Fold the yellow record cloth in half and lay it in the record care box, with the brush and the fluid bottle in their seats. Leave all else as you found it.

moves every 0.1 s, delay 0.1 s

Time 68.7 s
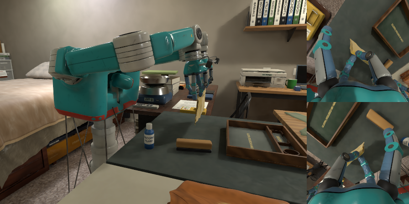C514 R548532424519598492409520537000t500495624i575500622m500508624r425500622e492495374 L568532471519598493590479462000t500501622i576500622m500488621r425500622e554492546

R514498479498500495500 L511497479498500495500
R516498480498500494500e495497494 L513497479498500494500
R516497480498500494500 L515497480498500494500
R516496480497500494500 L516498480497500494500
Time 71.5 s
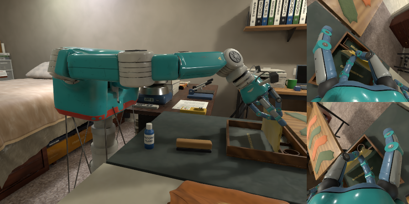C514 R598540384567570474436571528000t500495624i575500622m500508624r425500622e493505375 L617540431567569474564428472000t500501622i576500622m500488621r425500622e546502508

hold
hold
hold
hold
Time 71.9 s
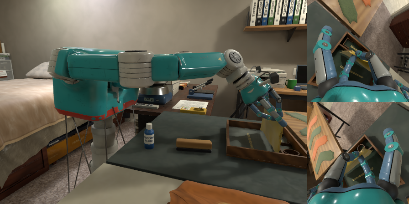C514 R598541384567570474436572528000t500495624i575500622m500508624r425500622e493506375 L617541431567569474564428472000t500501622i576500622m500488621r425500622e545502507

hold
hold
hold
hold
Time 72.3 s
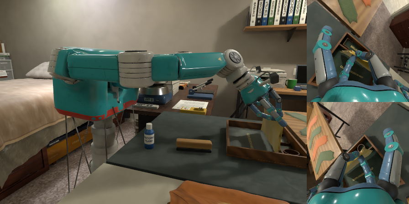C514 R598541384567570474436572528000t500495624i575500622m500508624r425500622e493506375 L617541431567569474564428472000t500501622i576500622m500488621r425500622e545502507

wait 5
R500498501
hold
R499498501
hold
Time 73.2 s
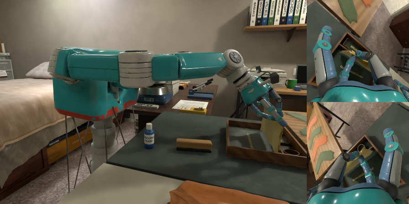C514 R598541384567570474436572528000t500495624i575500622m500508624r425500622e493506375 L617541431567569474564428472000t500501622i576500622m500488621r425500622e545502507

hold
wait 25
R500499500 L500499501
R501499500 L501500500
R501501500 L501501500
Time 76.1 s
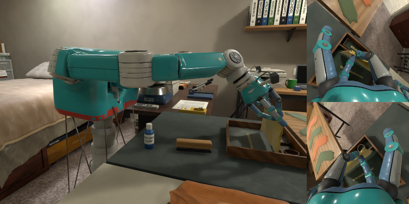C514 R598541384567570474436572528000t500495624i575500622m500508624r425500622e493506375 L618541431567569474564428472000t500501622i576500622m500488621r425500622e545502507

R501502500 L501502500
R501503500 L501503501
R500503500 L500504501
R497504501 L498504502500500501500
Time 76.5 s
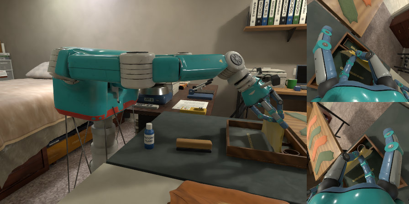C514 R599542384567570474436572528000t500495624i575500622m500508624r425500622e494506376 L618542431567569474564428472000t500501622i576500622m500488621r425500622e545503507

R494505502500500502500 L494504502501500502500
R491504503501500503500 L492504503501500503500
R490504504502500504500 L490504504501500504500
R490504504502500504500 L490505505502500505500
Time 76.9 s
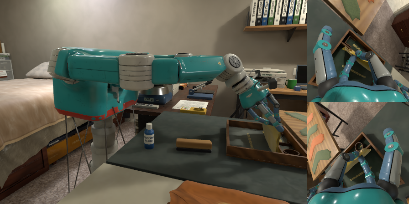C514 R597545385565572475434569528000t500495624i575500622m500508624r425500622e493507375 L616545432565572475566431471000t500501622i576500622m500488621r425500622e545504508

R491505504502500505500 L490505504502500505500
R491506504502500505500 L491506504502500505500
R490507504502500506500 L491506504502500505500
R489507504502500506500 L490507504502500506500
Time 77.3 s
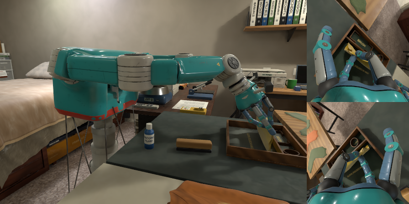C514 R593548386559577477429564530000t500495624i575500622m500508624r425500622e493508374 L612548434559577477571437469000t500501622i576500622m500488621r425500622e546505510

R489508504502500506500 L489507504503500506500
R490509504503500506500 L489507504503500506500
R490509504503500506500 L490508504502500506500
R490508504502500506500 L490508504502500506500
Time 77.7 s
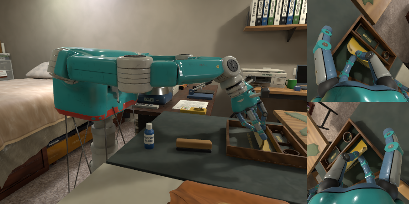C514 R588553388552583480423556532000t500495624i575500622m500508624r425500622e492509374 L608552435552583480576444467000t500501622i576500622m500488621r425500622e547505510

R491508504502500506500 L491508505503500506500
R491508504503500506500 L490508504503500506500
R490508503503500506500 L491508504502500506500
R490508503502500507500 L491508504502500507500
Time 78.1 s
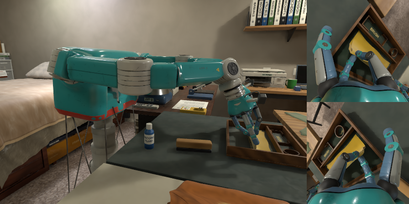C514 R584557389544588483419547534000t500495624i575500622m500509624r425500622e492510374 L604557437544588483581453465000t500501622i576500622m500488621r425500622e547507510

R491507504502500506500 L491507504503500506500
R492507504502500506500 L490507503502500506500
R492506503502500505500 L490507503502500505500
R492506503502500505500 L491507503502500505500
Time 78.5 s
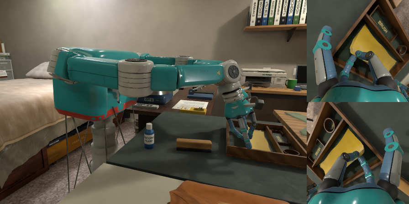C514 R581561391536592486415539536000t500495624i575500622m500509624r425500622e493511375 L600560438536592486585461464000t500501622i576500622m500488621r425500622e546508509

R492505503502500505500 L492506503502500505500
R492505503502500504500 L493505503502499504500
R493504502501500503500 L494505503501500503500
R494503502501500503500 L494504503501500503500
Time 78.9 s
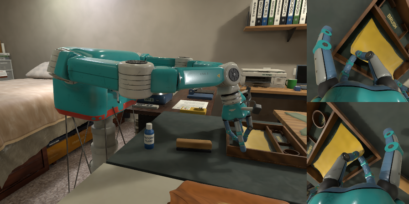C514 R578564392530595488413532536000t500496624i575500622m500509624r425500622e493512375 L597564439530595489587468463000t500501622i576500622m500488621r425500622e546510509

R495503502 L495502503501500502500
R496502502501500502500 L495502502501500502500
R496502501e501498500 L496501501
L497500501
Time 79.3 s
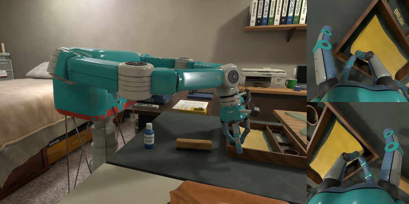C514 R576566393527596490411528537000t500496624i575500622m500509624r425500622e493513375 L595566440527596490588472463000t500501622i576500622m500488621r425500622e546510509

R498499500 L498500501
R499499500
R499499500
hold
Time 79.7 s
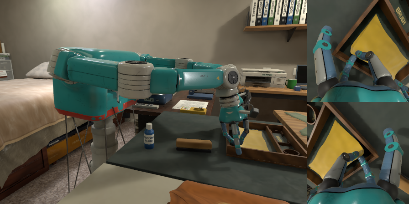C514 R575566393527596490412528537000t500496624i575500622m500509624r425500622e493513375 L594566440526596490588472463000t500501622i576500622m500488621r425500622e546511510

hold
R499498500501506500500t500508495i502500499m500487493r498500499 L499498500502505500500t500496497i502500499m500508496r498500499
R499498500503510500500t500500497i508500496m500495496r490500495 L499497500503509500500t500504500i509500496m500504499r491500495
R499497500502507500500t500492499i516500491m500504498r485500491 L499497501t500512501i515500491m500499501r485500492
R498496500t500490500m500508500r483500489 L499496502t500514502i515500491m500496502r484500490
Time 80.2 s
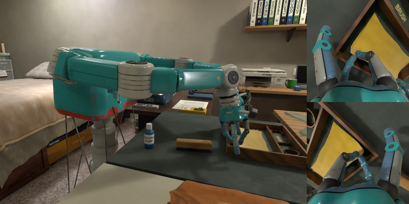C514 R575566393526596490414528544000t500495623i577500620m500508624r422500621e493513375 L594566440526596490586473456000t500502622i578500621m500488621r423500621e546511509

R498494501t500490501i511500493m500509501 L499495502500501500500t500512501i511500492r487500491
R497493500t500495500i508500494m500506501r492500494 L499493502t500506501i508500494r495500496
R497491499t500498500m500502500 L499491502t500502500r495500495
R497488499 L499488502r497500497
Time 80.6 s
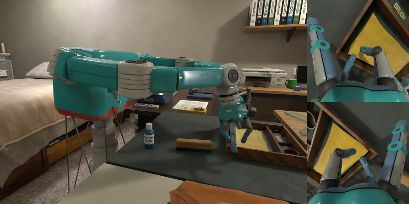C514 R575565393525596490415527546018t500484623i594500611m500515623r405500610e492512375 L594565441525596490585473454018t500516623i593500611m500485623r407500611e546510510

R498484498500500499500 L499483502500500499500i502500498
R499480497499500498500 L500478503499500498500r497500497
R499475496499500497500 L502474504499500497500
R500472496499500496500 L503473505499500496500i502500498
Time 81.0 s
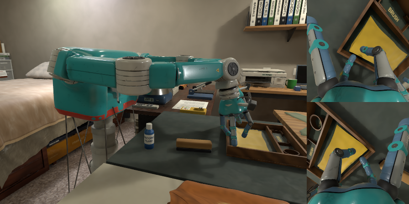C514 R574559391527596489416529546018t500484623i596500609m500516623r404500609e492509373 L594558442527596490584471454018t500516623i595500610m500484623r407500611e548506512

R501472496499500496500 L503473503498500496500
R501475496498500496500 L503475502498500496500
R501481497498500497500 L504480502499500497500
R501486498499500498500 L503485501499500498500
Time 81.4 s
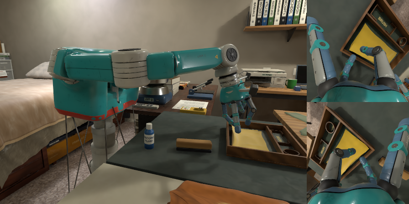C514 R575548390532594487418534545018t500484623i596500609m500516623r404500609e490504371 L596548443532594487582466455018t500516623i594500610m500484623r407500611e549501516

R500491498 L501492501
hold
hold
hold
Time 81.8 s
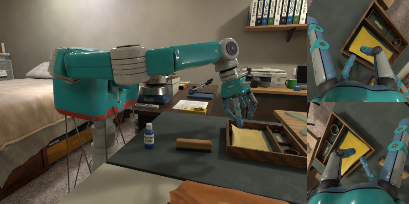C514 R575544389534593487418536545018t500484623i596500609m500516623r404500609e490503370 L597544443534593487582464455018t500516623i594500610m500484623r407500611e549499516

hold
R499499501t500492503i497500502m500508503r503500502
Rt500474506i490500508m500527506r510500508
Rt500459503i482500511m500545503r518500511
Rt500454497i481500511m500548497r518500510
Rt500467494i485500507m500534494r513500506
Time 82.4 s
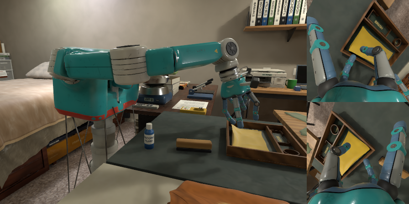C514 R575544389534593487418536545065t500460629i587500616m500538629r414500617e490503370 L597544443534593487582464455018t500516623i594500610m500484623r407500611e549499516

Rr506500502
Rt500494498r500500499
Ri499500501m500503499r498500498
Rt500501500i498500501m500501500r497500497
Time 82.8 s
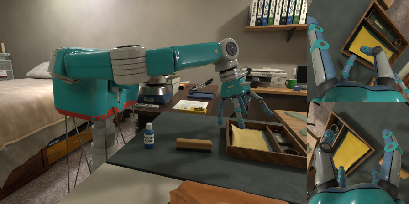C514 R575544389534593487418536545126t500428623i573500622m500571623r431500626e490503370 L597544443534593487582464455018t500516623i594500610m500484623r407500611e549499516

R498498501t500512500i489500500m500490500r505500497 L499498501
R497498501500501499500t500513500i487500500m500488500r509500497 L498497501
R494497501500503500500t500511500i489500500m500489500 L497496502
R490496501501504500500t500507500i489500500m500490500r508500499 L495494504501501500500
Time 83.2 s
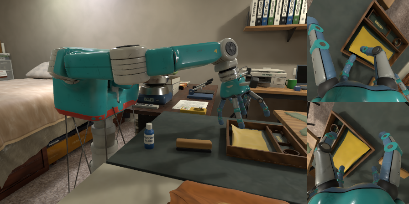C514 R575544389534593486419537545113t500437624i563500623m500564624r437500624e490503370 L597544443534593487582464455018t500516623i594500610m500484623r407500611e549499516

R486494503502505501500t500505500i488500500m500489500r511500500 L493492506501503501500
R482494503502506501500t500505500i489500500m500489500r512500500 L492491507501503501500
R480493503502507501500t500505500i489500500m500489500r511500500 L490490510501503501500
R476493504502509501500t500507500i495500500m500496500r504500500 L488488512502504502500
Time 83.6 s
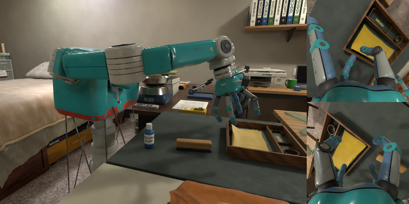C514 R570543390532594486422535552093t500445624i550500623m500552624r448500623e487502367 L595542445533594487581465452018t500516623i594500610m500484623r407500611e550498519

R474493505502510501500t500507500i495500500m500496500r505500500e490494489 L486486513502505502500
R472493506503511502500t500508500m500496500r504500500 L485485513502505502500
R469493507503512502500t500499500i495500500m500495500r505500500 L484485515502505503500
R466493507504513502500t500503500i489500499m500488499r511500499 L483483517502506503500
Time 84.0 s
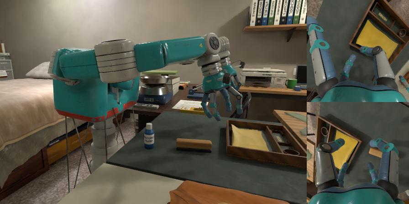C514 R559541391528595485430532564079t500453624i544500623m500546624r455500623e483500362 L589537451529595487578469446018t500516623i594500610m500484623r407500611e552496526

R464495507504514502500t500500499i499500500m500499500r501500500 L481484519502506503500
R463494507504514502500t500506499i496500499m500496499r504500499 L480485519503506503500
R462494507504515502500t500502500i505500500m500504500r496500500 L479485520503507503500
R462494507504516502500 L478484521503507504500
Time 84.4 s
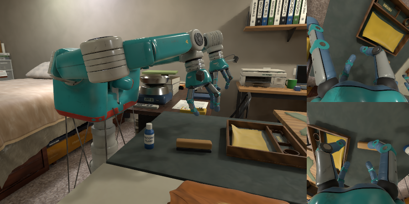C514 R544538394523596485443526578071t500456623i539500623m500540623r460500623e477500357 L581530458524596488574474439018t500516623i594500610m500484623r407500611e554493534

R462496508504516503500 L477485523503507504500
R463499508504516503500m500502500 L476485525503508504500
R464501508505517503500 L475487526503508504500
R466502507505517502500 L474489526503507504500
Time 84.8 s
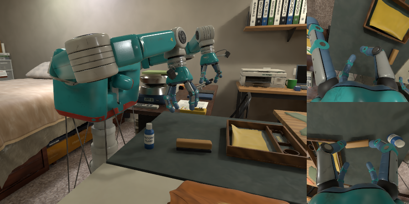C514 R528537397517598486463520591072t500457623i542500623m500542623r458500623e471499352 L572525468518598490568480430018t500516623i594500610m500484623r407500611e554490543

R469503506504517502500 L474490526503507503500
R471503505504516503500 L475490526503507503500e497490523
R474504505505515503500 L476490526503507504500e494483524
R477505505504515502500 L476491526503507504500e494486523
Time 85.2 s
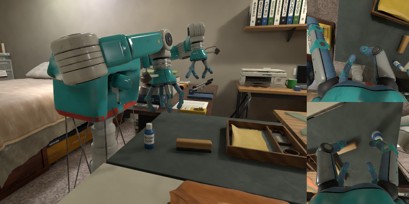C514 R514539400510599489486513598073t500457623i542500623m500543623r457500623e465499349 L561520479513599492561486422018t500516623i594500610m500484623r407500611e553487553

R480506504504515502500 L477493526503507503500
R484506504504514502500 L478493526503506503500
R486507503504513502500 L478494525502506503500
R488506502503512502500 L479494523502506503500
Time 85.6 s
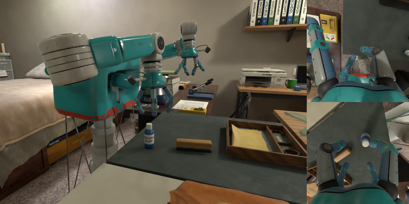C514 R506542402505600493507507600073t500457623i542500623m500543623r457500623e461500347 L551518490507600495553492416018t500516623i594500610m500484623r407500611e551483562

R491506502503512501500 L481495522502505503500
R494506502503510501500 L482496519502504502500
R496506501502509501500 L484496517502504502500
R497505501502508501500 L486497515502504502500
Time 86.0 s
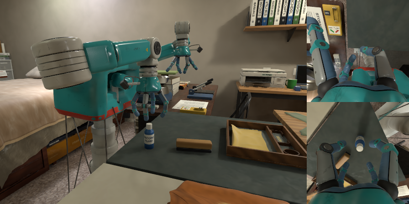C514 R502546402503600497524502597073t500457623i542500623m500543623r457500623e459502346 L542516499504600497547496412018t500516623i594500610m500484623r407500611e548482570

R498504501502506501500 L489497512
R498503500501505501500 L491498510501502501500
R499502500501504500500 L493498507501502501500
L495498505
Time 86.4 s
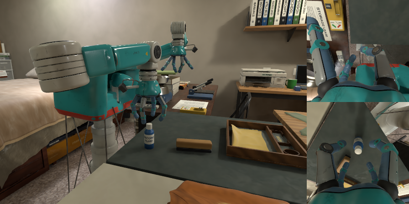C514 R501548403501600499534500594073t500457623i542500623m500543623r457500623e458503345 L538516505501600499543498410018t500516623i594500610m500484623r407500611e547482574

R499499500500501500500
L499498501
hold
hold
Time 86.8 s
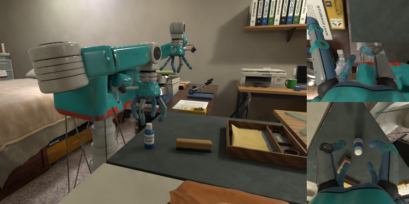C514 R501549403501600500536500593073t500457623i542500623m500543623r457500623e457504345 L537516506501600500542499409018t500516623i594500610m500484623r407500611e546481575

hold
R500500501
R500502501
R500505501
R500508501
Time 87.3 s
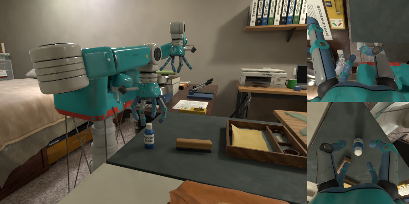C514 R501550403501600500536500593073t500457623i542500623m500543623r457500623e458504345 L537516506501600500542499409018t500516623i594500610m500484623r407500611e546482575

R500511501
R501514501
R500515501
R500516500
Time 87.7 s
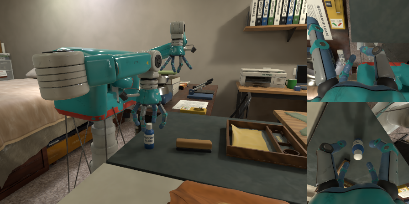C514 R502556403501600500536500593073t500457623i542500623m500543623r457500623e458507345 L537516506501600500542499409018t500516623i594500610m500484623r407500611e546482575

R500515501
R500512501
R500508501
R500505500
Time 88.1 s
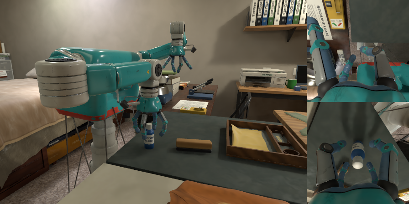C514 R502562403500600500536500593073t500457623i542500623m500543623r457500623e458511345 L537516506501600500542499409018t500516623i594500610m500484623r407500611e546482575

hold
hold
hold
Rt500505500i495500500m500495500r505500500
hold
